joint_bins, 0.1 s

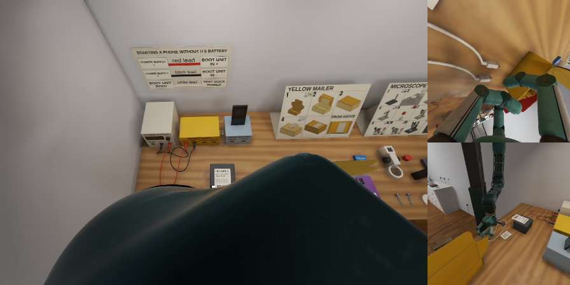R joints 102 6 81 1 -89 19, -34 -399 50, -31 -53 -79, -41 -67 62, 27, tips 0 28 108, 16 9 136, -17 10 136. Torso joints 784. Base. Head -42 62. Camera 78 -43 900, 35 -31 -88, -67 -74 0

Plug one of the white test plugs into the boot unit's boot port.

126 128 124 122 131 128 49 128 128 128 128 128 128 128 128 128 128 128 128 128 128 128
